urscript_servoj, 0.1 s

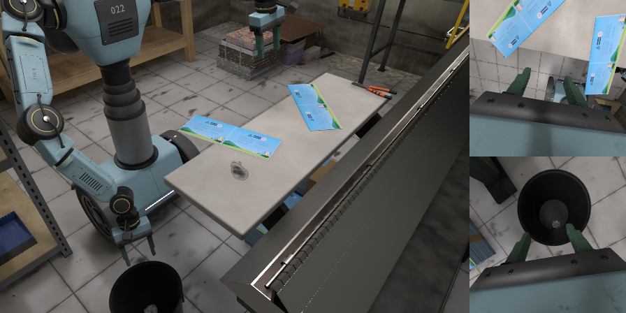R joints 46 28 -103 50 -136 32 -101, 466 -307 397, 32 -12 -94, -34 -94 0, 71. L joints 86 46 -70 95 81 -108 43, 494 278 913, 9 9 -99, -5 -99 -10, 66. Torso joints 139. Camera 1091 -554 1315, -51 57 -64, 75 67 0
servoj([0.7999, 0.4843, -1.8014, 0.8743, -2.3717, 0.5612, -1.7576]) # right
rq_move(90) # right
servoj([1.5011, 0.8031, -1.2191, 1.6556, 1.4112, -1.8807, 0.7424]) # left
rq_move(103) # left
set_torso([0.139])

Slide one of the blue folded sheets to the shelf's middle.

servoj([0.8888, 0.5668, -1.8054, 1.1153, -2.4112, 0.6919, -1.7253]) # right
rq_move(91) # right
servoj([1.4468, 0.9169, -1.2720, 1.8196, 1.2620, -1.7826, 0.7021]) # left
rq_move(180) # left
set_torso([0.141])
